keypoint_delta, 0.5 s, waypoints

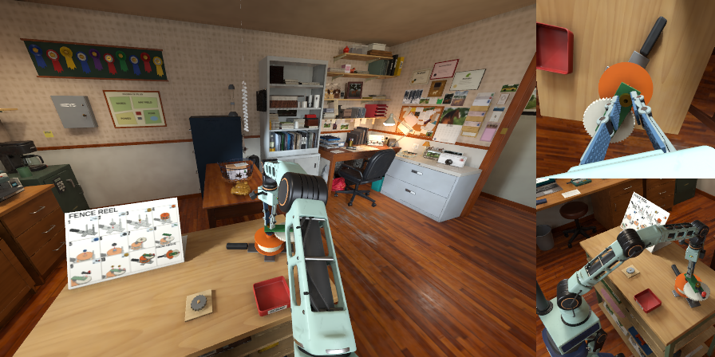R 8 524 699, 0 100 0, -69 0 73, 24. Camera 683, 0 39 92, 100 0 0

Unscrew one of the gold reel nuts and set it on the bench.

R501499501503500539497500461
